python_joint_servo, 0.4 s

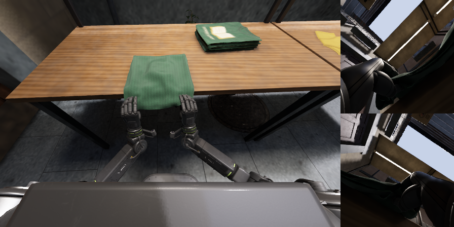R joints 6 24 -50 106 -137 -61 137, 440 -45 820, 92 25 31, -30 -8 95, 2, tips 13 34 103, 16 48 105, 4 49 104, -11 46 103, -23 44 92. L joints -9 23 -31 112 -141 -61 133, 431 147 820, 95 7 30, 30 2 -95, 3, tips 13 -32 104, 18 -47 105, 4 -49 105, -11 -45 104, -24 -43 92. Torso joints 521. Base. Head 0 56. Camera 123 0 1179, 56 0 -83, 0 -100 0
right.servo_j([0.107, 0.418, -0.864, 1.853, -2.393, -1.064, 2.399])
right.gripper.move(0.002)
right.move_thumb(0.013, 0.034, 0.103)
right.move_index(0.016, 0.048, 0.105)
right.move_middle(0.004, 0.049, 0.104)
right.move_ring(-0.011, 0.046, 0.103)
right.move_little(-0.023, 0.044, 0.092)
left.servo_j([-0.154, 0.393, -0.539, 1.957, -2.456, -1.073, 2.328])
left.gripper.move(0.003)
left.move_thumb(0.013, -0.032, 0.104)
left.move_index(0.018, -0.047, 0.105)
left.move_middle(0.004, -0.049, 0.105)
left.move_ring(-0.011, -0.045, 0.104)
left.move_little(-0.024, -0.043, 0.092)
torso.move(0.521)
base.move(0.000, 0.000, 0.000)
head.move(0.001, 0.978)

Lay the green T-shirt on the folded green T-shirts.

right.servo_j([0.068, 0.415, -0.811, 1.976, -2.282, -0.894, 2.289])
right.gripper.move(0.000)
right.move_thumb(0.016, 0.058, 0.091)
right.move_index(0.016, 0.033, 0.099)
right.move_middle(0.004, 0.042, 0.101)
right.move_ring(-0.010, 0.043, 0.102)
left.servo_j([-0.193, 0.381, -0.493, 2.080, -2.353, -0.904, 2.233])
left.gripper.move(0.000)
left.move_thumb(0.017, -0.058, 0.091)
left.move_index(0.017, -0.032, 0.098)
left.move_middle(0.004, -0.040, 0.101)
left.move_ring(-0.010, -0.042, 0.102)
head.move(0.003, 0.978)
